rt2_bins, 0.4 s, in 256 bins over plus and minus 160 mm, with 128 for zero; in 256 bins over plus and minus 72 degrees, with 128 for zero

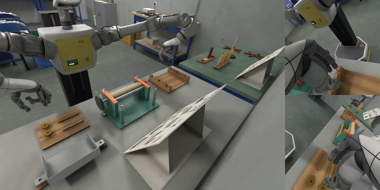R 503 -321 149, 1 1 -100, 1 100 1, 41, tips 14 22 134, 26 79 135, 7 80 135, -11 43 72. L 538 441 181, 0 0 -100, 71 70 0, 24, tips 15 -30 134, 25 -71 136, 6 -71 135, -12 -72 131. Base. Camera 1074 -296 554, -55 56 -62, 67 74 7

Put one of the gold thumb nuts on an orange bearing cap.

0 127 121 75 128 128 129 153 128 128 128 128 128 128 128 128 128 128 128 128 128 128 128 128 128 128 195 128 128 128 128 128 128 128 128 128 128 128 128 128 128 128
